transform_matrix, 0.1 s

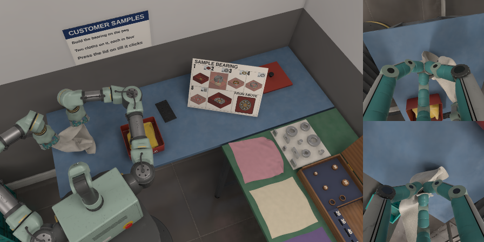R 537 -137 193, 12 -3 -99, -98 16 -12, 2, tips 0 -11 144, 8 2 143, -7 4 142. L 503 36 206, 11 -3 -99, 99 11 11, 2, tips 0 10 144, 7 -3 143, -8 -4 143. Base. Camera -461 -34 1560, 43 -32 -84, -59 -81 1
right matrix: -0.167 -0.979 0.119 0.537 -0.986 0.165 -0.026 -0.137 0.006 -0.122 -0.993 0.193; gripper: 0.002; thumb: 0.000 -0.011 0.144; index: 0.008 0.002 0.143; middle: -0.007 0.004 0.142
left matrix: -0.102 0.989 0.110 0.503 0.994 0.106 -0.028 0.036 -0.040 0.106 -0.994 0.206; gripper: 0.002; thumb: 0.000 0.010 0.144; index: 0.007 -0.003 0.143; middle: -0.008 -0.004 0.143
base: 0.000 0.000 0.000

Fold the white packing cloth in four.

right matrix: -0.290 -0.948 0.135 0.528 -0.957 0.289 -0.029 -0.149 -0.011 -0.137 -0.990 0.221; gripper: 0.000; thumb: 0.000 0.002 0.136; index: -0.009 -0.005 0.132; middle: 0.008 -0.005 0.132
left matrix: -0.049 0.990 0.135 0.516 0.998 0.053 -0.034 0.026 -0.040 0.133 -0.990 0.230; gripper: 0.001; thumb: 0.000 -0.002 0.136; index: -0.009 0.006 0.132; middle: 0.009 0.006 0.131
